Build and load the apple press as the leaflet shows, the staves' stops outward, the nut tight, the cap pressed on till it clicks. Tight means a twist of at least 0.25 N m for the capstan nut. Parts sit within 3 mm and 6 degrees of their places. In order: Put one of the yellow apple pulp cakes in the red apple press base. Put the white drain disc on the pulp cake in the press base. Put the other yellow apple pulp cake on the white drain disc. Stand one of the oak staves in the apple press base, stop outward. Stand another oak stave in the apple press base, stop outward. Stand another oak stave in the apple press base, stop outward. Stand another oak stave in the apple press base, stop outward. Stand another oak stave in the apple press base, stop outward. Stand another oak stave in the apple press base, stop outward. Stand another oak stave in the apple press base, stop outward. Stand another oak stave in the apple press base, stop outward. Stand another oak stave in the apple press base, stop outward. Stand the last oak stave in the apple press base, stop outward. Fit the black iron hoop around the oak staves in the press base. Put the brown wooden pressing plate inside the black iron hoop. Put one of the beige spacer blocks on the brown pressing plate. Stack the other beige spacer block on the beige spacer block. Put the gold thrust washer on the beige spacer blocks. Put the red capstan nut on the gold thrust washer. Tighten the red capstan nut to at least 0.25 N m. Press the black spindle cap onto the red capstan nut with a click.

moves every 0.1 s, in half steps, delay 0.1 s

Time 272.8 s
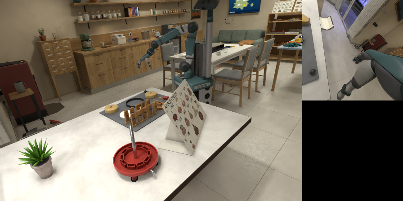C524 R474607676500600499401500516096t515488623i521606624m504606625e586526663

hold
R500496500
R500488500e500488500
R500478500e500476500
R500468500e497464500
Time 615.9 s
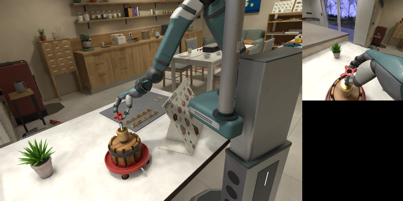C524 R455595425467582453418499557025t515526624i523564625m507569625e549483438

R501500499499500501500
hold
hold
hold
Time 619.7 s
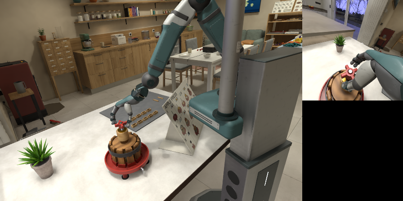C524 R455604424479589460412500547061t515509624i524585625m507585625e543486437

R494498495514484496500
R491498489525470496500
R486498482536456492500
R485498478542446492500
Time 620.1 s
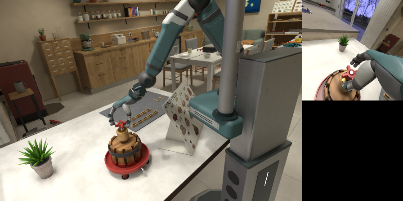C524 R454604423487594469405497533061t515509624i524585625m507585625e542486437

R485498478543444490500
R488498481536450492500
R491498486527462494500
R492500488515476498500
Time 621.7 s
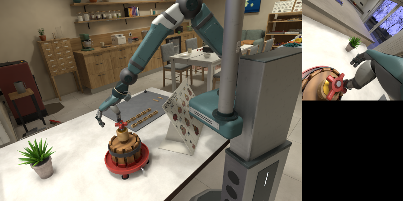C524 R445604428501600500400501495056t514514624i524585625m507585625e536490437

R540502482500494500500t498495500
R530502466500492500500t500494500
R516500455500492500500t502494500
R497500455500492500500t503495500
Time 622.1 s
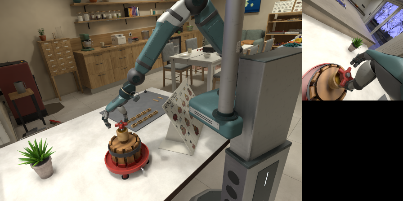C524 R451605424500600500400500490059t511511624i524585625m507585625e539488436

R478500459500492500500t504497500
R464500471t505499500
R458500487t506502500
R456500507500504500500t505505500
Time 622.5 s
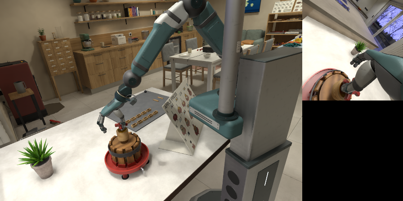C524 R446605417501600500401501486067t514503624i524585625m507585625e537490433

R463502526500506500500t503507500
R475500540499508501500t499507500
R493500547499510501500t496506500
R513500546500508500500t495504500
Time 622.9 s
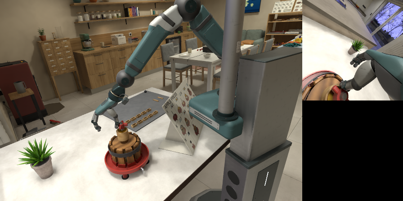C524 R439605422500600500400500491061t521509624i524585625m507585625e533493434

R529502536500506500500t494502500
R540502522t494499500
R547502504t495497500
R542502486500496500500t497495500
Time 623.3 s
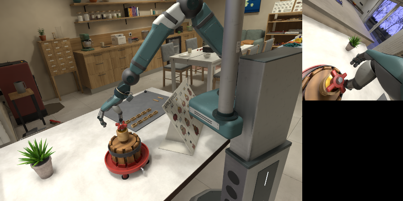C524 R447605428500600500400500495055t513515624i524585625m507585625e537490437

R533502468500492500500t499494500
R521500468500492500500t501494500
R510500482t502495501
R502498494500498500500t503496501
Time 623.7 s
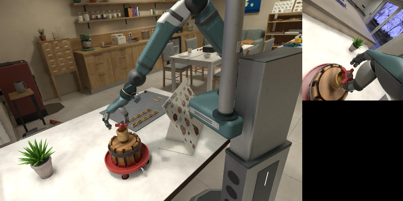C524 R451605423500600500400500491061t511509624i524585625m507585625e539488435

Rt504498501
Rt505499500
R496500489500498500500t505500500
R490502472500494500500t505501500
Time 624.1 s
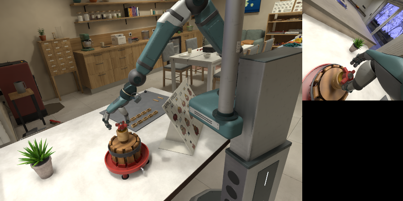C524 R451605422500600500401500489063t513507624i524585625m507585625e539488435

R481502464500494500500
R467500471500496500500t504503500
R459500485
R456500504500502500500t502505500
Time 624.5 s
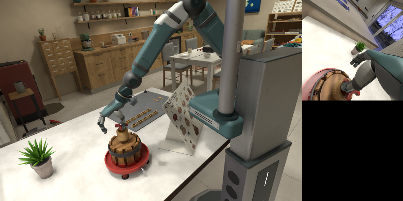C524 R446606416501600500401501486065t516505624i524585625m507585625e537490433

R462500522499506501500
R472500537499508501500t499506500
R491500546500510500500
R509500548500508500500t496504500
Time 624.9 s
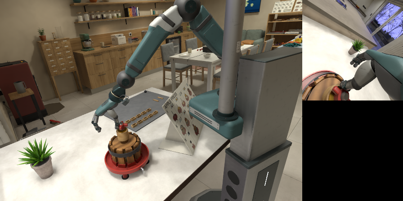C524 R440606423501600500400501491059t520511624i524585625m507585625e532493435

R525502538500506500500t495502500
R538502526500504500500t494499500
R544502507500500500500t495497500
R545500489500496500500t497495500
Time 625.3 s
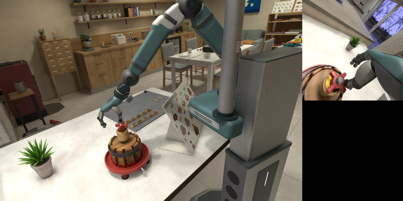C524 R445606428500600500400500495055t515515624i524585625m507585625e535491437

R535502472500494500500t499494500
R520502459500490500500t501494500
R504502453500490500500t502494500
R486500456500492500500t503495500
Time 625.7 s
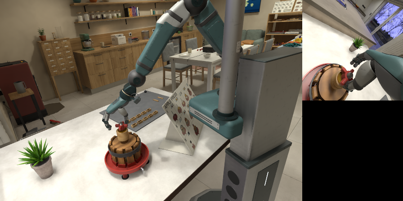C524 R451606422500600500401500489060t511510624i524585625m507585625e538489435

R470500465500494500500t504498500
R459500480t505501500
R456500498500502500500t505503500
R460500521500506500500t503506500
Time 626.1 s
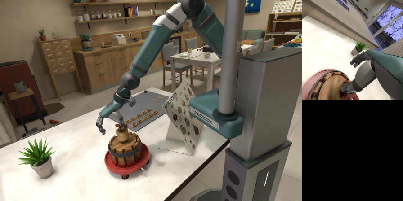C524 R445606416501600500401501486067t515503624i524585625m507585625e535491433

R471500536499508501500t501507500
R486502546499510501500t497507500
R506502548500508500500t495505500
R524502542500506500500t494503500
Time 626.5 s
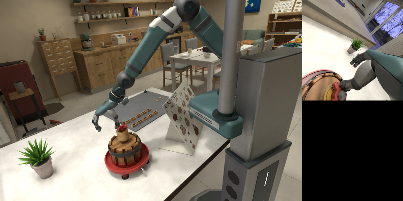C524 R439607424500600500400500492060t520510624i524585625m507585625e532494435

R537500528500504500500t494500500
R545502510t495497500
R545502492500498500500
R537502474500494500500t498494501
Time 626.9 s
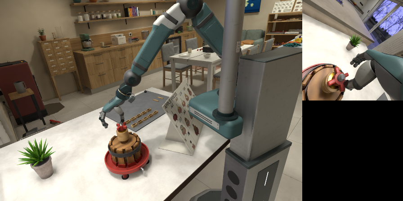C524 R447607428500600500400500495056t513514624i524585625m507585625e535491437

R523500462500490500500t500494501
R509502454500490500500t502494500
R492500455500492500500t503496500
R481500464500494500500t505498500
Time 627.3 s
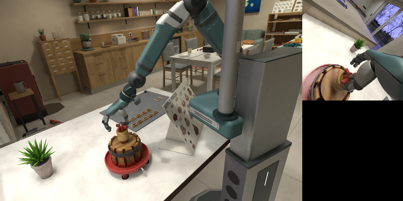C524 R451607420500600500401500488063t511507624i524585625m507585625e538489435

R477500477500496500500
R481498488t505503500
R487498494t505505500
Rt506508501
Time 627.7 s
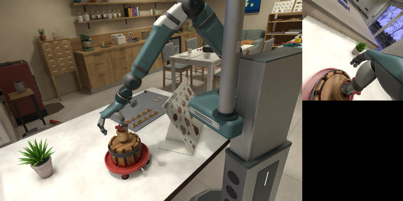C524 R447607416501600500401501485069t513501624i524585625m507585625e536491433

Rt506511501
Rt505512501
Rt504514500
Rt504514500
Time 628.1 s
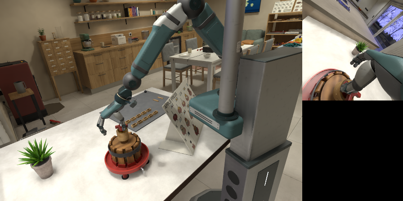C524 R447607416500600500401500485068t515502624i524585625m507585625e535491432

Rt504515500
Rt504515500
R494494500t504515500
R494478500t503516500
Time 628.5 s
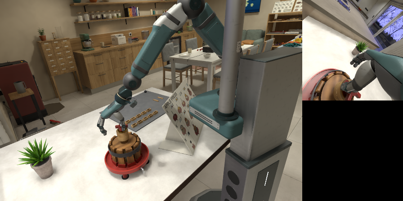C524 R447607416501600500401501485065t516505624i524585625m507585625e535491432

R496466502503496503500
R503468505512482508500t501516499
R512480511524468516500
R525496514538450523500t498499500
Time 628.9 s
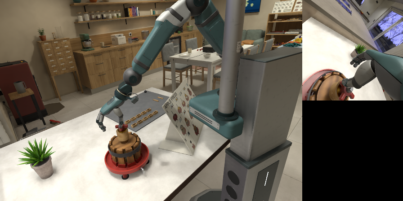C524 R447602416496600506403498477051t519519624i524585625m507585625e539489433

R534500516549440530500t497491500
R539502519554438532500t495487500
R535506521553444531500t490485500
R526512515544456523500t495493500
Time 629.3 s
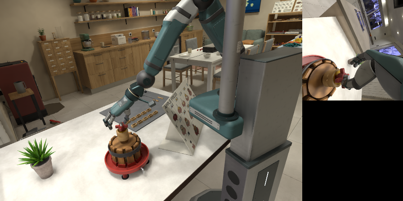C524 R454601422463586535425495434060t516510624i524585625m507585625e545485433

R519520509531472517500t499498500
R510530504516486509500t501501500
R503532503t501507500i500495500m500495500
hold
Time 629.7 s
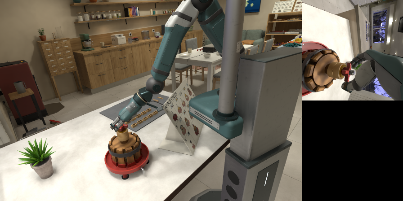C524 R456607423452578541435500424060t515509624i524584625m507584625e541487433

R500506500t500506500i500495500m500495500
Rt500504500i500495500m500495500
Rt500504500i500495500m500495500
Ri500495500m500496500
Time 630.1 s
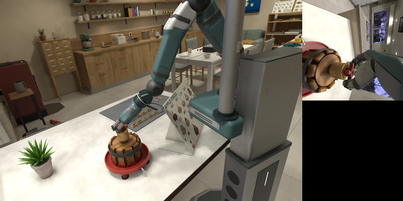C524 R456607423452578541435500424048t515515624i524578625m507578625e541488432

Rt500504500i500495500m500496500
Ri500495500m500496500
Rt500504500i500501500m500496500
Ri500501500m500496501
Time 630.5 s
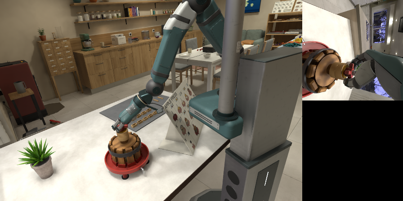C524 R456607423452578541435500424039t515520624i524574626m507572625e541488432

Rt500503501m500496501
Rt500504500m500495500
Rt500504500m500494500
Rt500505500m500499500
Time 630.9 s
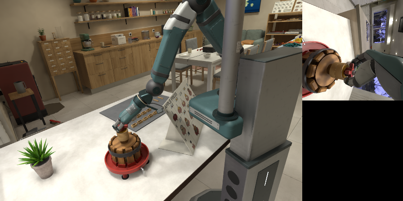C524 R456607423452578541435500424034t515523624i524575626m507569626e541488432

Rt500504500
Rt500504500m499500499
Rt500504500
Rt500504500
Rt500507498i500495499m500494498
Rt502519494i499489498m500488496
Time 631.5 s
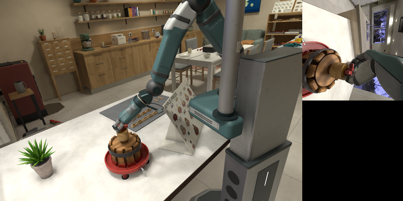C524 R456607423452578541435500424028t515529624i524574625m507569626e541488432

Rt503530487i498483496m499482493
Rt504531487m499482493
R501498501496504496500i499485497m499481493
R497496503482518481500i499486497
R495494503470534471500
R493494505467540471500i499488497
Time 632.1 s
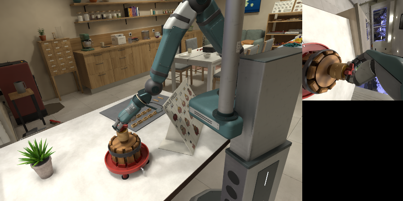C524 R456607423462584538428500430024t514530624i523570625m509568625e541487433

R493494505469540475500
R495494506469540481500t507531486
R493494507471542485500
R494496510471542488500
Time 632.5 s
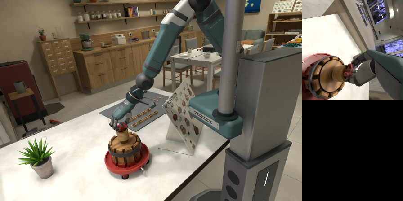C524 R456607422487596524412500453022t512531624i522568624m509568625e541487434

R494496510472542489500
R495498512473542492500t509531487i500492498m496481493
R497498513473542495500
R497498513473542495500t512532486m496481492
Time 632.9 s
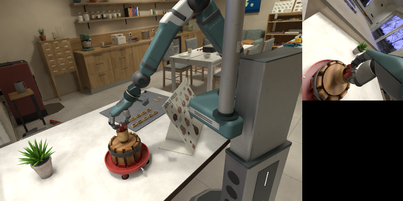C524 R455607422498600509403500477022t510530624i522567624m509568625e541487435

R498500514471542496500t514534485i500490497m496479492
R500500516472542499500
R501500517472542502500t517534485i500491498
R503502518470542503500
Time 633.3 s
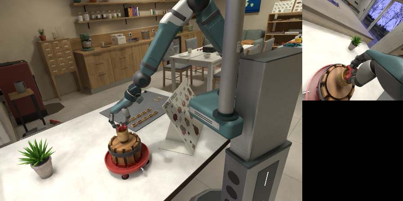C524 R455607421498599486400499508021t505531623i523566624m508569625e541487436

R504502520469544505500t521535485m497478491
R506504521466544508500t523535485m497477491
R507506522465544509500t526535484i499491497m496476490
R507506522463542515500t527535484m494474489
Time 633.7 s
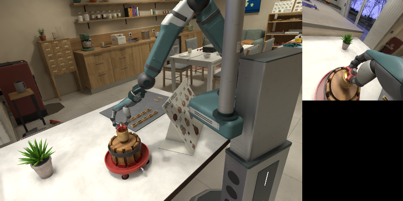C524 R455607421488594469405499533019t502533622i524565624m511570626e541487436

R508510521459542520500
R511512521453544526500
R513514522455540527500i499489497m497473489
R508514521471526517500
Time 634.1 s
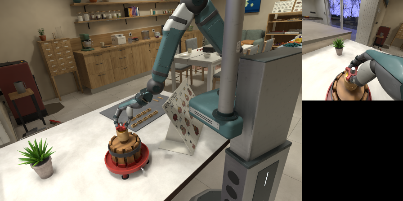C524 R455606422464579450418498557019t502534622i523566624m507572627e539489436

R506512521488514505500t529532486
R501510520t516528489i498487496m495471489
hold
R500508518507500495500
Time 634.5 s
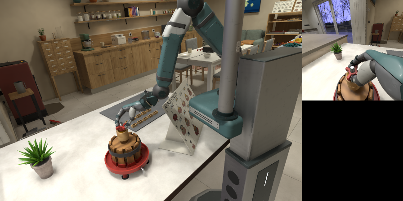C524 R456606421454570444423500563018t501537620i524566625m511575628e536490436

R495506514534480477500
R491504513557458463500
R494504510562446464500i497489496m497474490
R496504507556444472500t509522493i498493499m499486496
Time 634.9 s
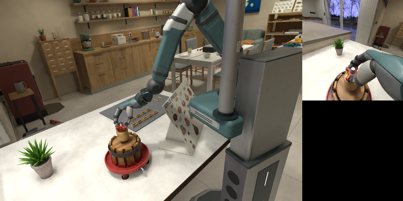C524 R455606422473585456413499550020t504532623i524565624m507569627e540488437

R499502504546448484500t497508497i500497499m501500500
R500500503532460491500t492502498i501500500m501506501
R500500503518478495500t491500498i501501500m500508501
R500498500t494494498i502503500m499509500
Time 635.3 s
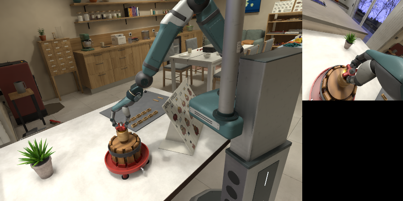C524 R455607423497598481401500516025t508530624i523569625m508569627e541487436

R501484501t498479499i502518500m499516498
R500466503t503476499i501523500m499512498
R502448504t507479499i500517500m499506498
R502436504t507494500i499501500
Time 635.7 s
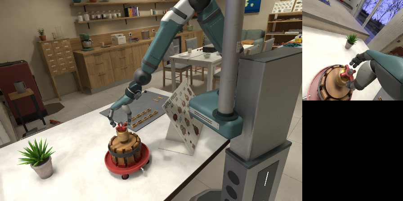C524 R455603424498599484401500513058t507512623i525585625m507585626e543486437

R500432503t505503501i499494500
R500438503500500500500i499494500
R500452500
R500468500
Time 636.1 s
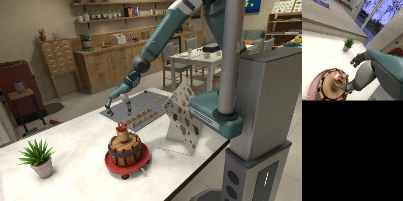C524 R455589425498599484401500513062t515508624i524585625m507585625e554481438

R499482499
hold
hold
hold
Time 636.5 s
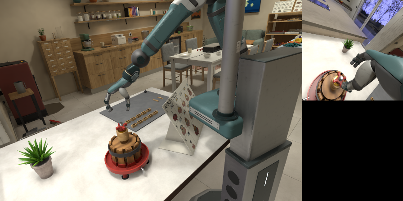C524 R455585424498599484401500513062t515508624i524585625m507585625e555480438

B498500499
B491500493
B478500484
R503500497 B463501474
